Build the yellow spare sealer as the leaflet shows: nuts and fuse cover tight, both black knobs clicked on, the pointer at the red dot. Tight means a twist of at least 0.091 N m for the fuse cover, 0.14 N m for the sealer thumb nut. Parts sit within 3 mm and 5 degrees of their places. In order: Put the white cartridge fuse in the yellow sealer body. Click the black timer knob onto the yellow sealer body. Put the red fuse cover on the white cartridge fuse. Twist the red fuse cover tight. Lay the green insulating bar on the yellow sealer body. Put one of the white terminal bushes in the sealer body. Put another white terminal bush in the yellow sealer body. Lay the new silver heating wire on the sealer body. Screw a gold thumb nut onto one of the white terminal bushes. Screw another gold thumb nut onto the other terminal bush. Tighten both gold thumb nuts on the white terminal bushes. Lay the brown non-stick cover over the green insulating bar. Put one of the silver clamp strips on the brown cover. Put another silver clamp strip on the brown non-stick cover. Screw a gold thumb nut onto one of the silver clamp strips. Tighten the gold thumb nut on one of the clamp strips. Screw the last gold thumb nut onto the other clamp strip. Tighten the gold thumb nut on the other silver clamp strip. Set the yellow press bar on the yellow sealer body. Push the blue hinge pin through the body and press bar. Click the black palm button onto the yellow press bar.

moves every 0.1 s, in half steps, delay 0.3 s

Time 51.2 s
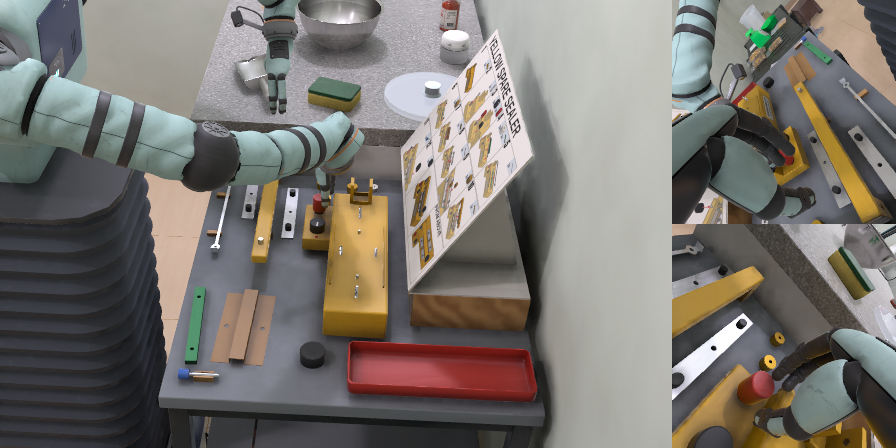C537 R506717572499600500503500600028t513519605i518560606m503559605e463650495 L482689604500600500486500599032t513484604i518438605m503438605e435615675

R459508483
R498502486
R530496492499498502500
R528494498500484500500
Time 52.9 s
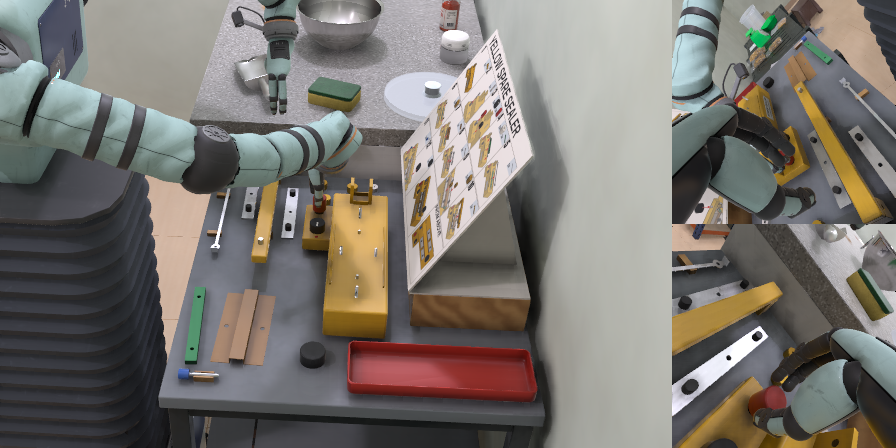C537 R502717572499600499490500600028t513519605i518559605m503560605e463651496 L482689604500600500486500599032t513484604i518438605m503438605e435615675

R498500499501510498500
R498504499500506500500
hold
R498500499
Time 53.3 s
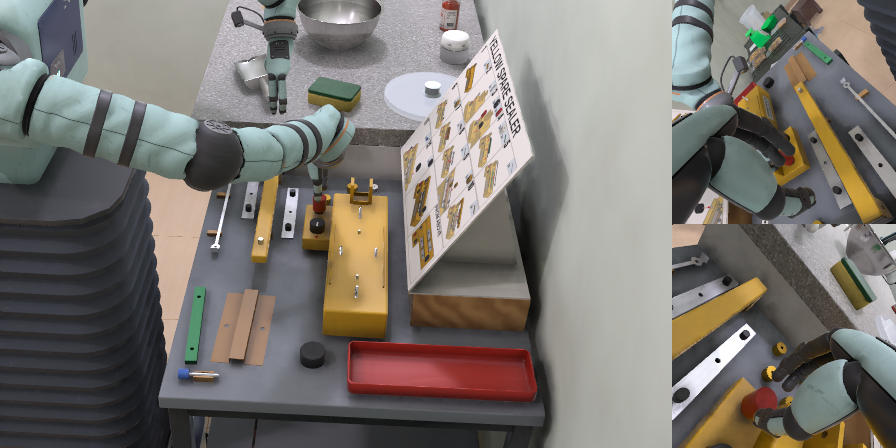C537 R502715572500600499503500600028t513519605i518559605m503560605e465647492 L482689604500600500486500599032t513484604i518438605m503438605e435615675

hold
hold
hold
R495498497
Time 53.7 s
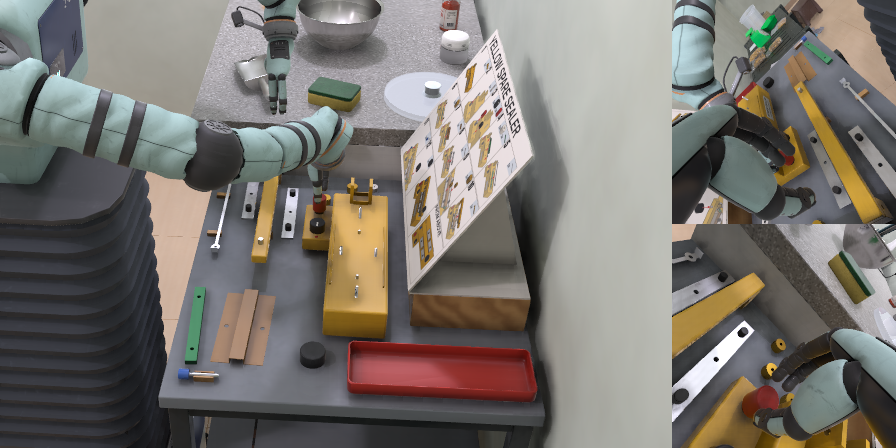C537 R503716572500600499506501600028t513519605i518559605m503560605e465648493 L482689604500600500486500599032t513484604i518438605m503438605e435615675

R476510500
R463520498
R485512484501498498500
R517494473
R540484481
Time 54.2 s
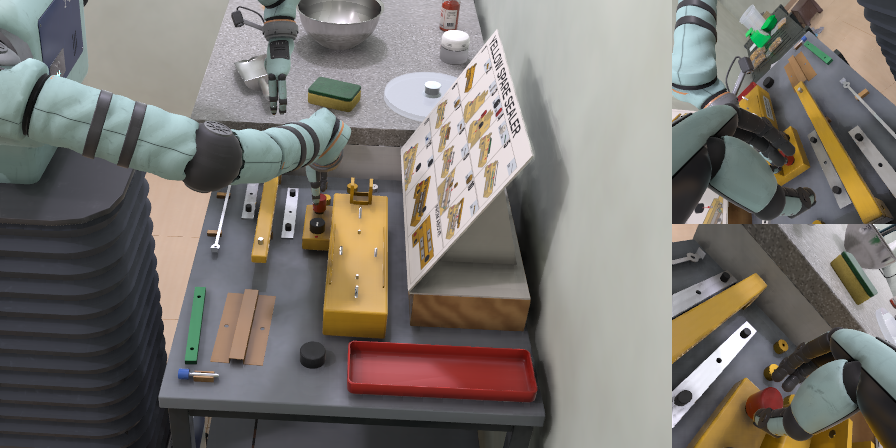C537 R501717573500600499506501600028t513519605i518559605m503560605e464648492 L482689604500600500486500599032t513484604i518438605m503438605e435615675

R552484493
R539488512500502500500m500492499
R509498528i499496500m500497500
R475504526m500499500
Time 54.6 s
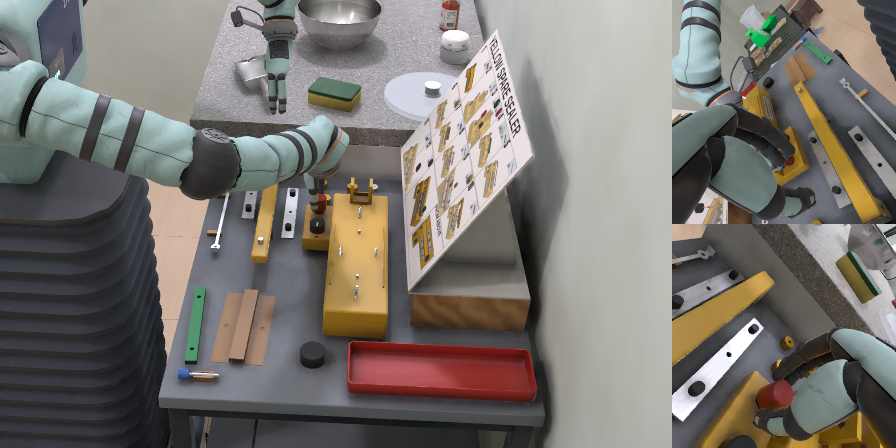C537 R502718570501600500505500600032t513519605i519562606m504566606e464650491 L481689604500600500486500599032t513484604i518438605m503438605e435615675

R450508512i499500500m500501500e504494486
R447510495i500501500
R459508488
R500502487
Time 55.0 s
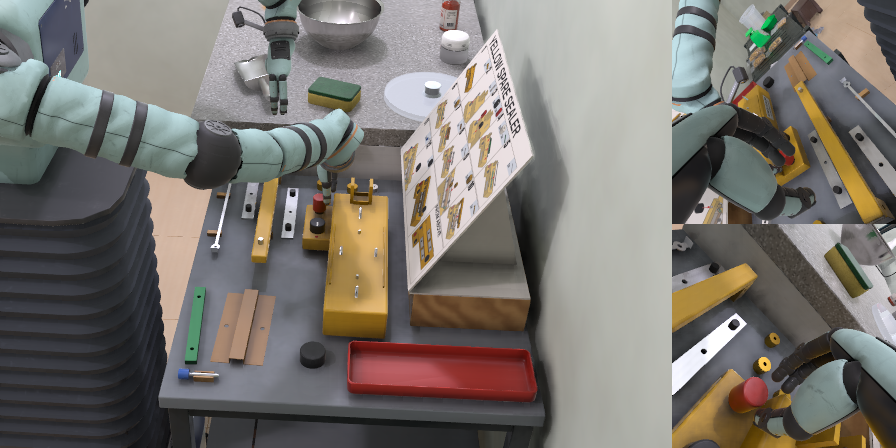C537 R505718574500600500505500600027t513519605i518559606m504558605e463650497 L482689604499600500487500599032t513484604i518438605m503438605e435615675

R533496491499496502500
R529494496500484500500
R508496497500474500500
R496496498500480500500
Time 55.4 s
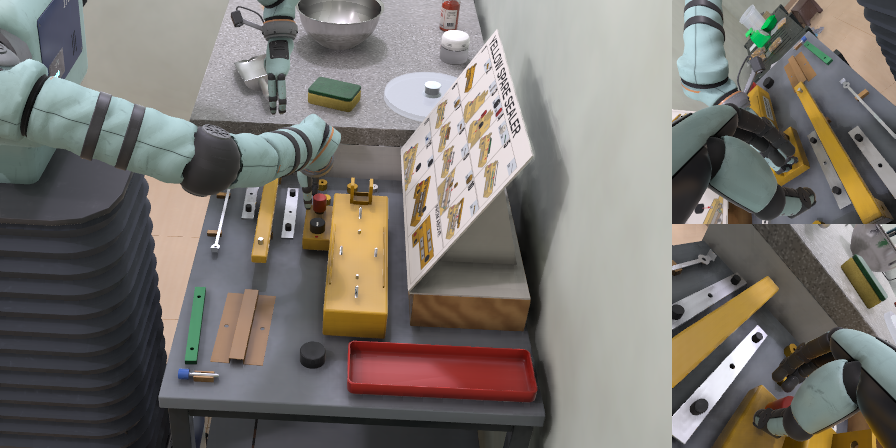C537 R499720573501600500506500600028t513519605i518560606m504559605e464649492 L481689604500600500486500599032t513484604i518438605m503438605e435615675

hold
hold
hold
Rt500504500i500496500m500497500
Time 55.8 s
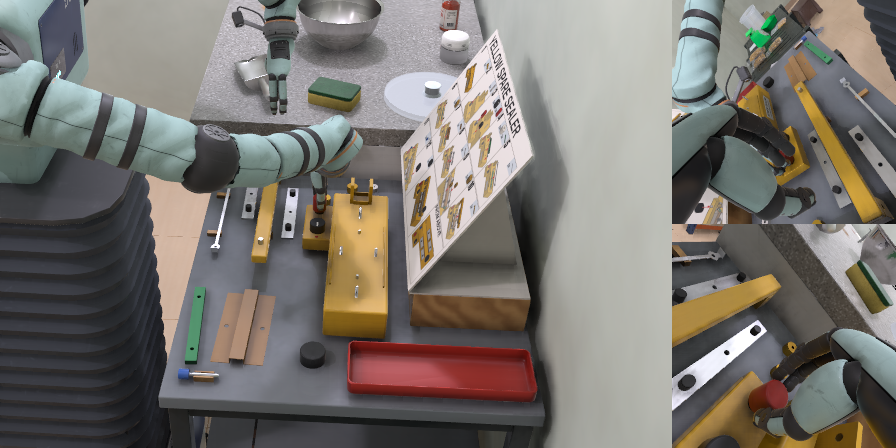C537 R503720573500600500492500600028t513519605i518560606m504559605e463652497 L482689604499600500486500599032t513484604i518438605m503438605e435615675

R499498497t500506500i500494500m500495500
R500498496i500494500
Rt500505500i500494500m500495500
R499496497500502500500t500501500i500497500m500499500
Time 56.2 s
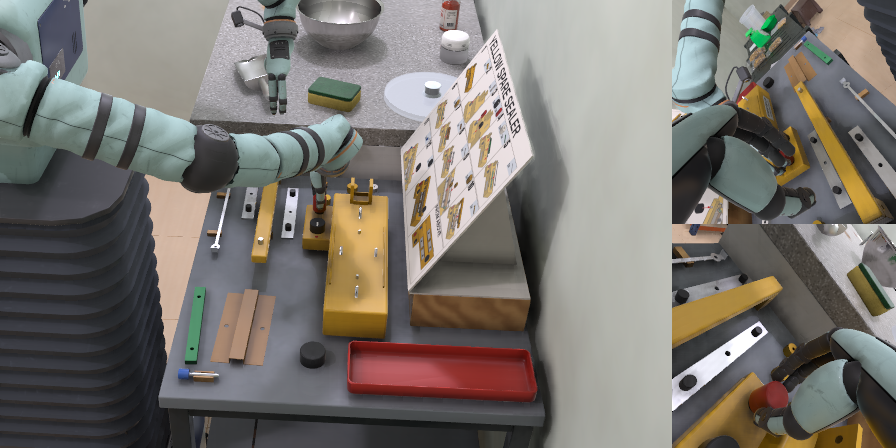C537 R503719573500600500491500600025t513521605i518558606m504558605e463652497 L482689604500600500486500599032t513484604i518438605m503438605e435615675

R499496497500514500500t500508498i500493498m500497499
R499498497500528500500t501515495i499489496m500496498
R499498497501532498500t501520493i499486495m500494497
R499496497501534498500e510474483
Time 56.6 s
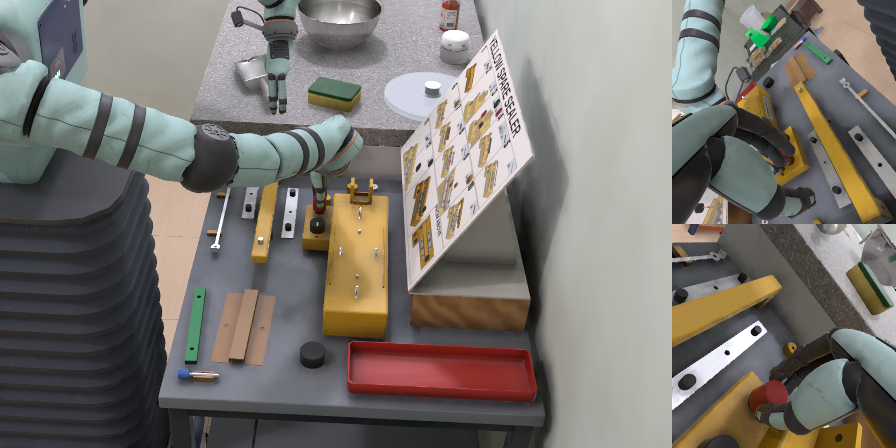C537 R503720573500600500493500600020t513523605i518556606m504555606e462652497 L481689604500600500486500599032t513484604i518438605m503438605e435615675

R499496497500534500500t503518494
R499496497500534500500
R501496498500534500500m500493498
R499496497500534500500
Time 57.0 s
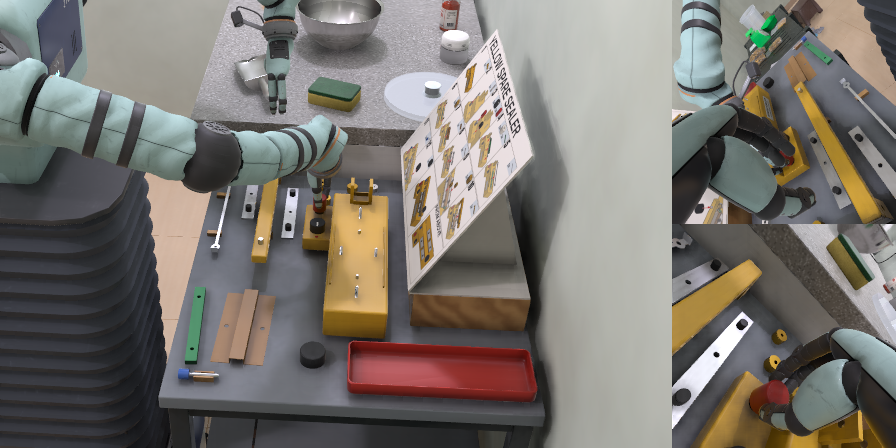C537 R503720572501600500517500598017t511525604i519554606m503555605e464648493 L481689604500600500486500599032t513484604i518438605m503438605e435615675

R499494497500534500500
R499496497500530500500e505474509
R500496496501520498500t507518494m501494498
R502494496
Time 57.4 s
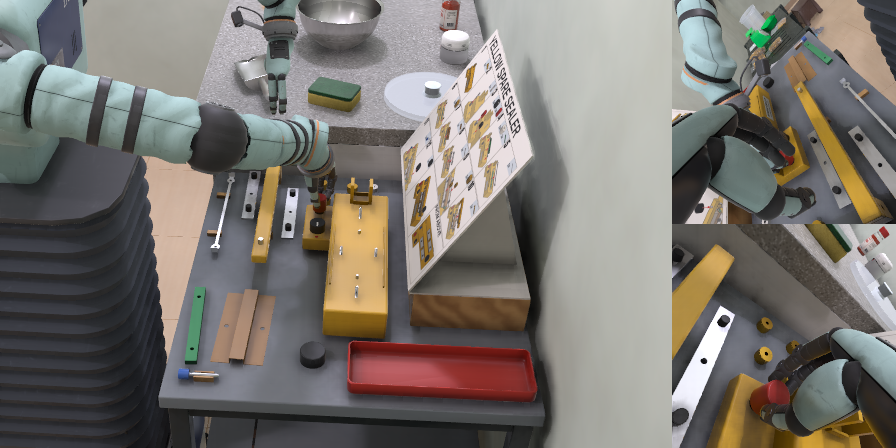C537 R503720573500600499541500591016t510525604i519554605m503554605e467641493 L481689604500600500486500599032t513484604i518438605m503438605e435615675

R497496496500500500500
Rt508518494
hold
hold
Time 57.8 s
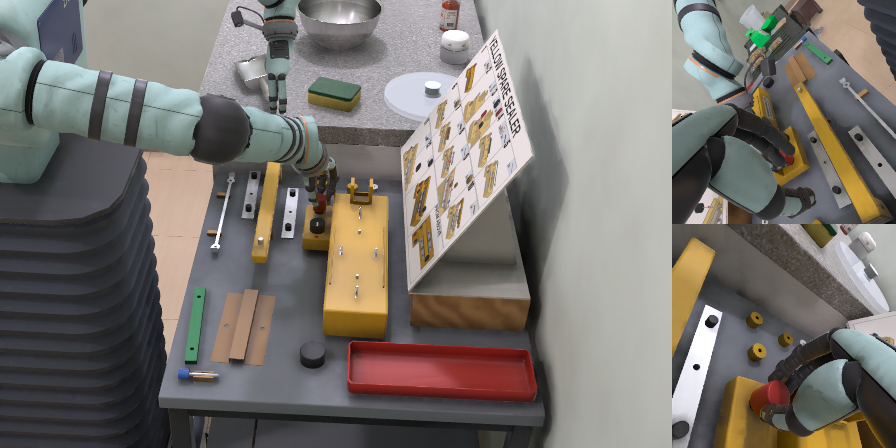C537 R503720573500600500551500586016t510525604i519553605m503554605e467638494 L481689604500600500486500599032t513484604i518438605m503438605e435615675

hold
Rt507517494
Rt504508498i499494498m500497499
Rt499500500i500501500m500501500
Rt500499500
Rt500498500i500502500m500502500
Rt500498500i500502500m500502500
R498498499t500497500i500503500m500503500
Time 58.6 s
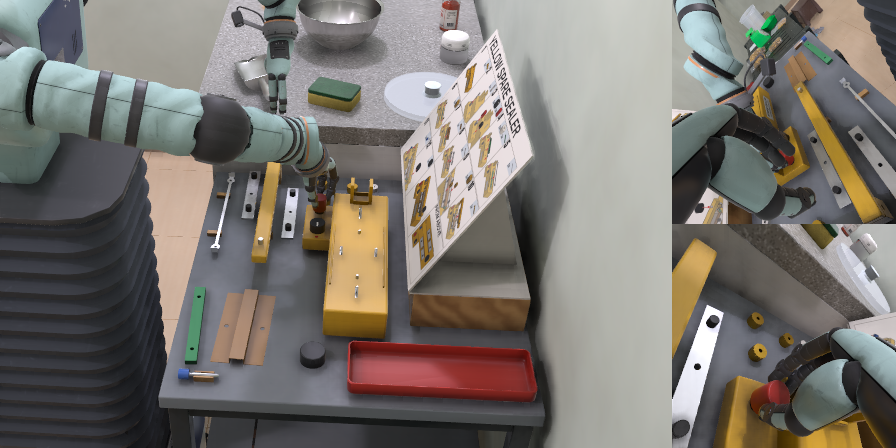C537 R503720573500600500551500586018t511525604i520554605m503555605e467638494 L482689604500600500486500599032t513484604i518438605m503438605e435615675

Rt501495500i499505500m500505500
Ri498504500m500506500
Rt502497500i498502500m500506500
Rt501499500m500505500
R496492498
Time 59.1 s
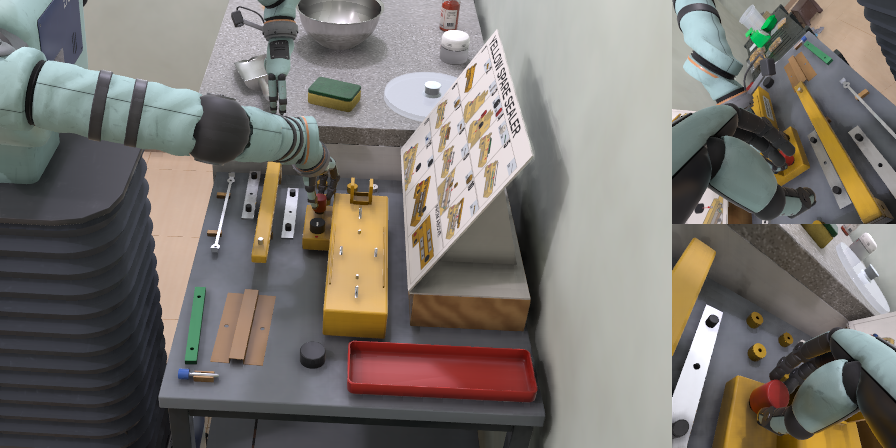C537 R503720573500600500551500586025t511521604i520559606m503558605e467638494 L481689604500600500486500599032t513484604i518438605m503438605e435615675

R497482496i500499500
R499476497m500500501
R498476499m500497500
R496482498
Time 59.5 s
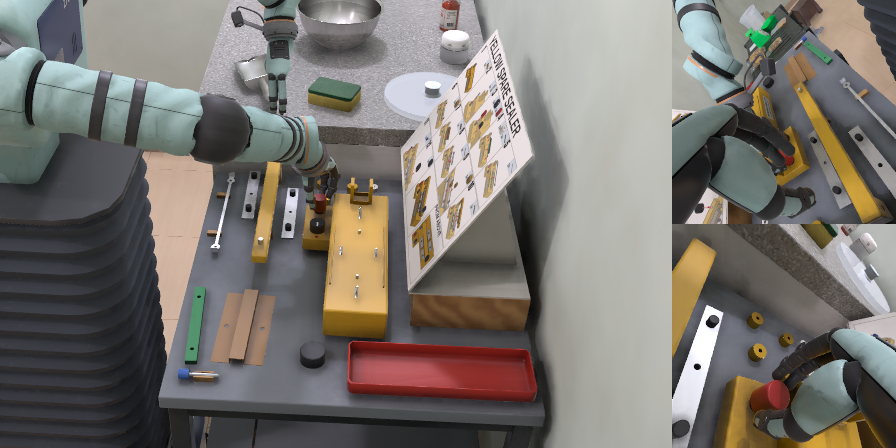C537 R503719573500600500551500586031t512518604i518561606m503563605e467638494 L481689604500600500486500599032t513484604i518438605m503438605e435615675

hold
Rm500499500
hold
hold
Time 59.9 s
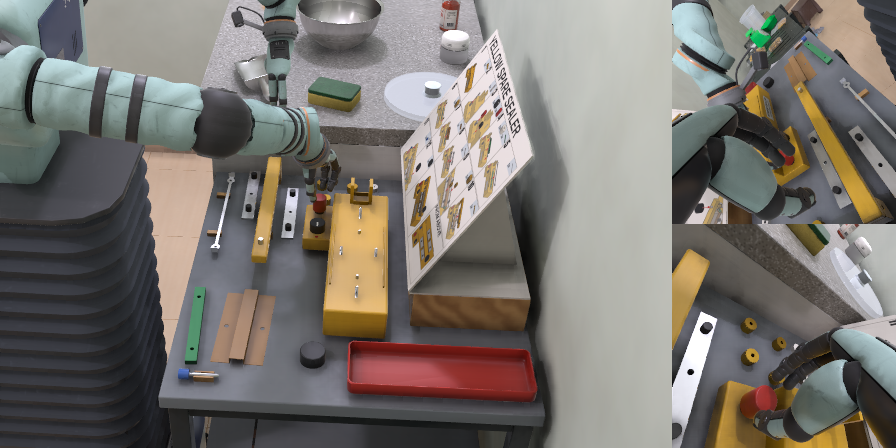C537 R503715573500600500551500586031t512518604i518560606m503562605e468635493 L482689604500600500486500599032t513484604i518438605m503438605e435615675

R496488498500504500500
R496476498500510500500
R496460498500518500500
R498444499500526500500
R498438499500530500500
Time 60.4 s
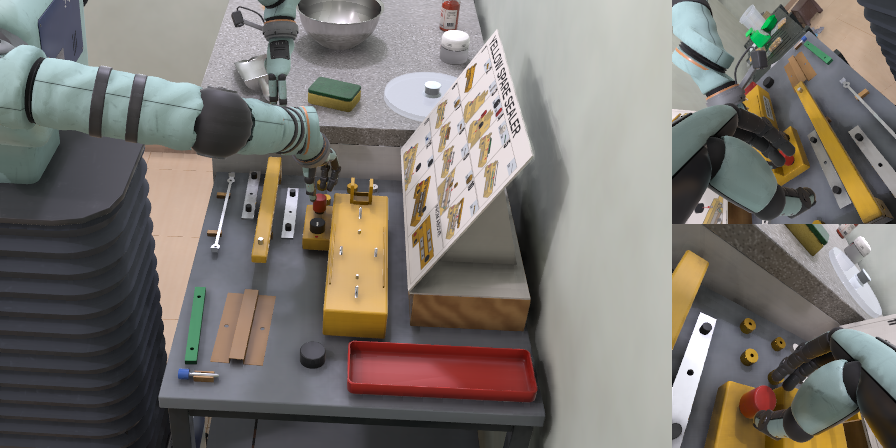C537 R503715573500600500552500585030t512518604i518560606m503561605e468634492 L482689604500600500486500599032t513484604i518438605m503438605e435615675

R496444498500528500500
R496454498500520500500
R498466499500514500500
R498480499500508500500
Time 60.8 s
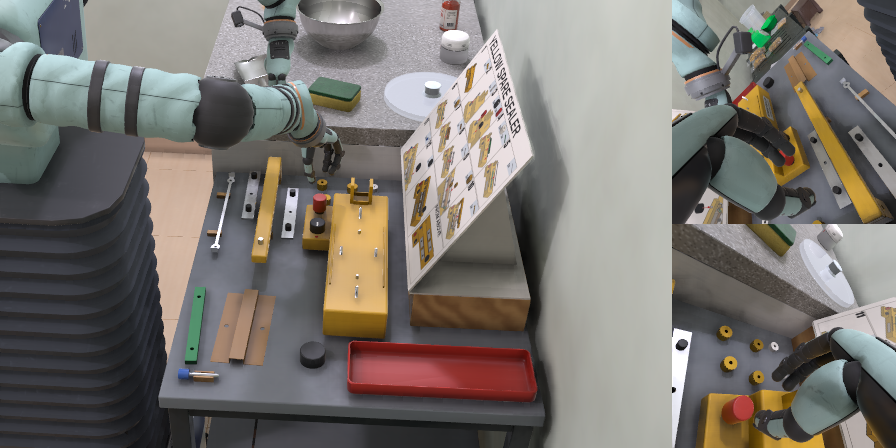C537 R503704573500600500566500575030t512518604i518560606m503561605e469629490 L481689604500600500486500599032t513484604i518438605m503438605e435615675

hold
hold
hold
B496496500
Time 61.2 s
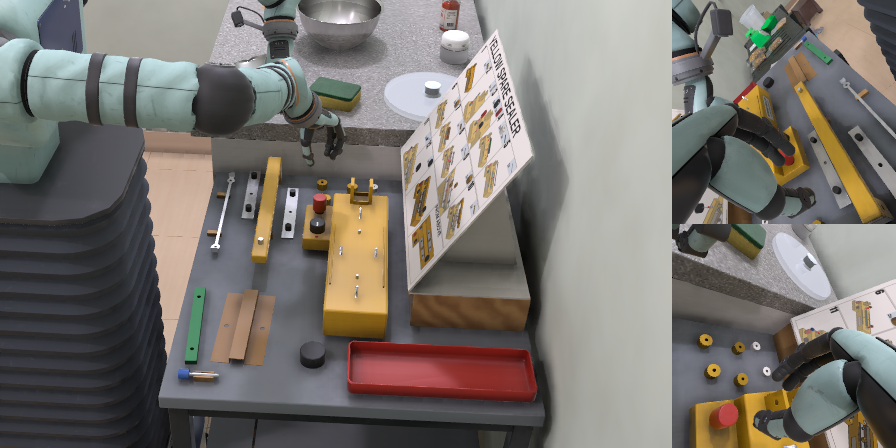C537 R503697573500600500575500566030t512518604i518560606m503561605e469625490 L481689604500600500486500599032t513484604i518438605m503438605e435615675

B488486500
B479475500
B473468500
B474469500
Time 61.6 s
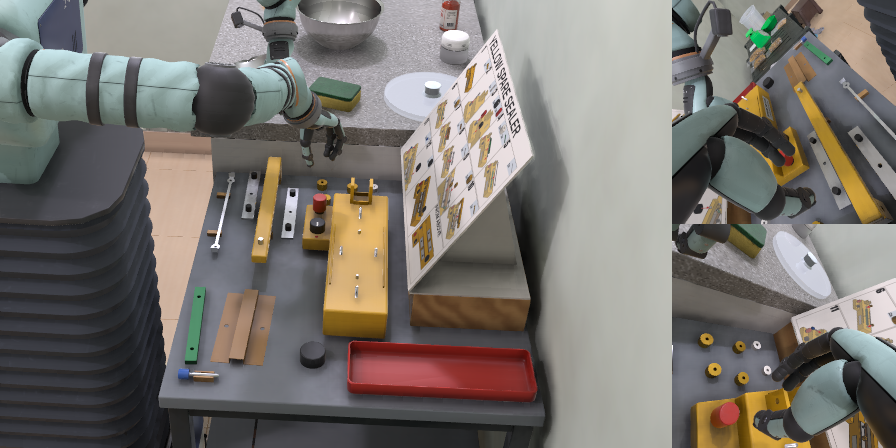C537 R502698572500600499575501566030t512518604i518560606m503561605e468625489 L481689603499600499486501599032t513484604i518438605m503438605e434615674

B481477500
B491489500
hold
hold
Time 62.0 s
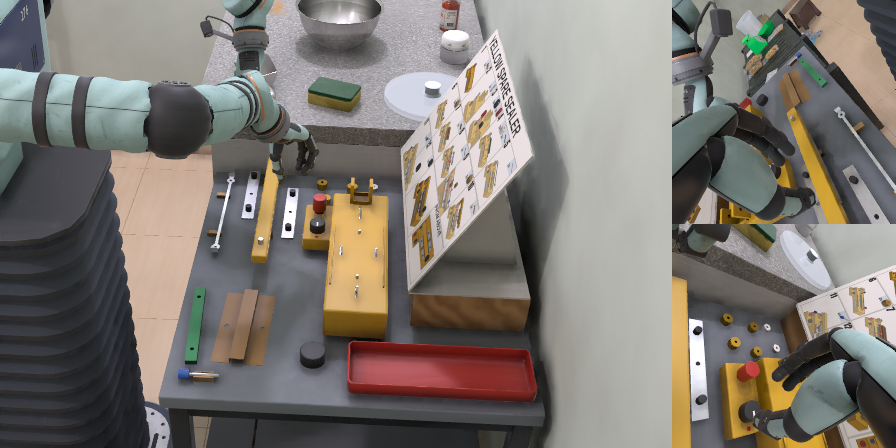C537 R489696557501600501575499566030t512518604i518560606m503561605e458625477 L467688588500600500487500599032t513484604i518438605m503438605e423614662

hold
hold
hold
hold
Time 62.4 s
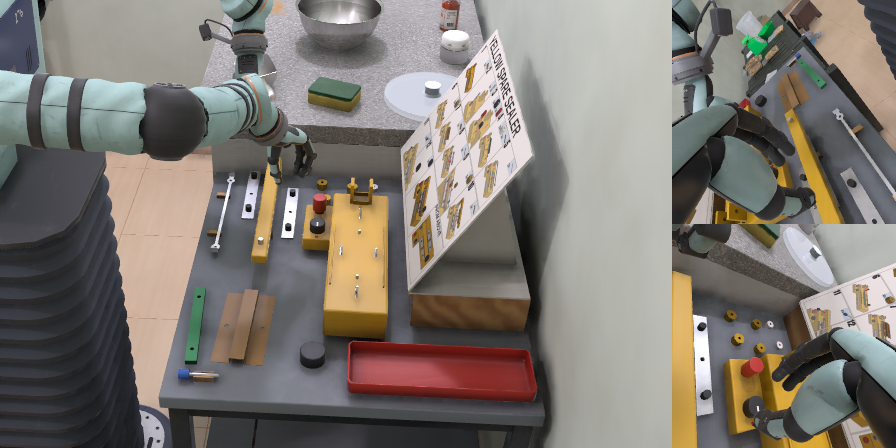C537 R490698559499600499575501566030t512518604i518560606m503561605e455625476 L469690590499600499486501599032t513484604i518438605m503438605e421615660

hold
hold
hold
R492504489500504500500i500499500
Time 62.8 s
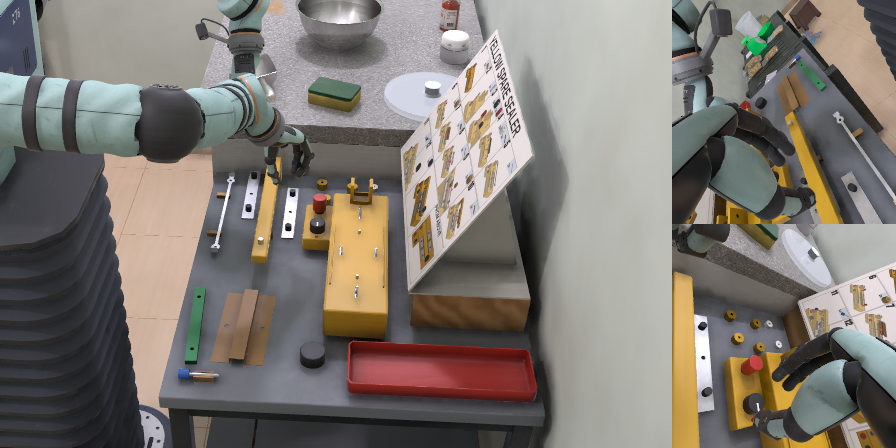C537 R488697557500600500575500566030t512518604i518560606m503561605e455625475 L467688588500600500486500599032t513484604i518438605m503438605e421615660

R480508473500510500500t501505499i500496499m500499500
R468516456500516500500t500502500i500499500m500498500
R460526444500520500500
R453536431500526500500m500499500
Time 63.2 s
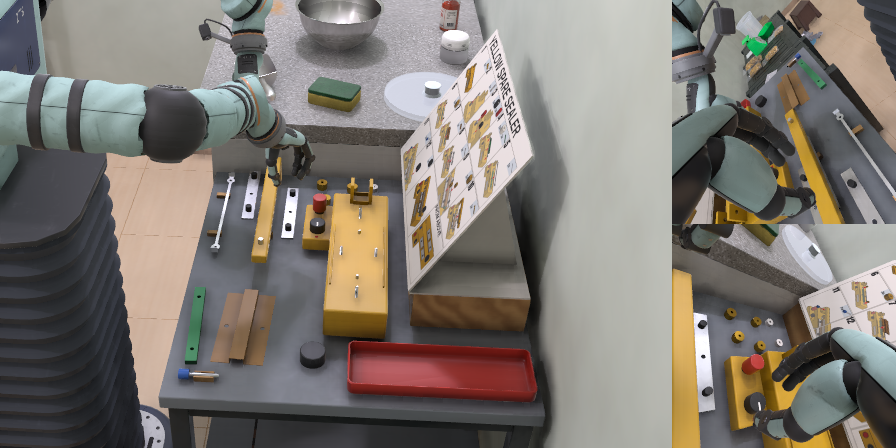C537 R488698557500600499576500565030t512518604i518560606m503561605e455625474 L468689589499600500486500599032t513484604i518438605m503438605e421615660

R445542423500532500500t500499500
R443546420500534500500
R441548415500534500500e478544448
R440548412499534502500
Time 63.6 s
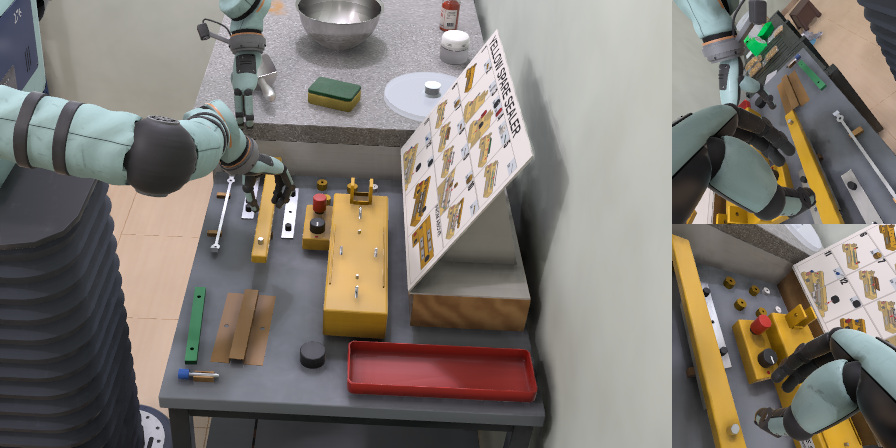C537 R479705543500600500586500550026t512520604i518559606m503559605e454630465 L468689589500600500486500599032t513484604i518438605m503438605e421615660

R440546412499534502500
R444542418497532501500
R447538429498528499500e468538460
R457534442498522499500
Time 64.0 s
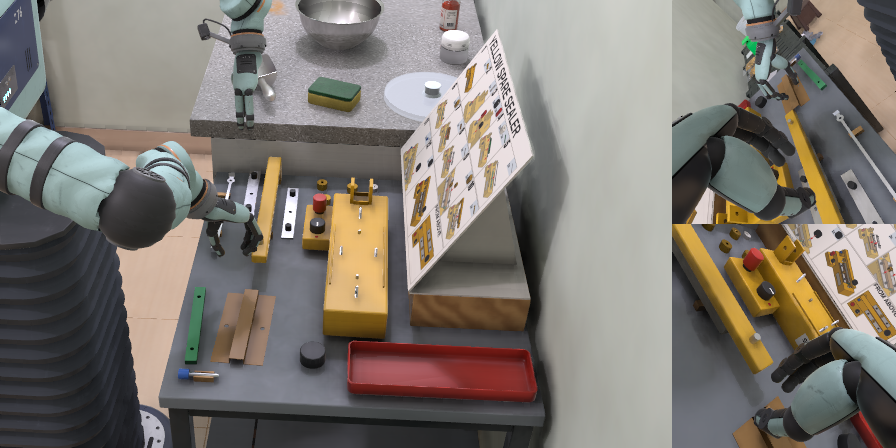C537 R466716525500600501596500526027t512519604i518559606m503559605e449640452 L468689589500600500486500599032t513484604i518438605m503438605e421615660

R468528456499518502500
R481522474499512502500
R491518487
R495510496
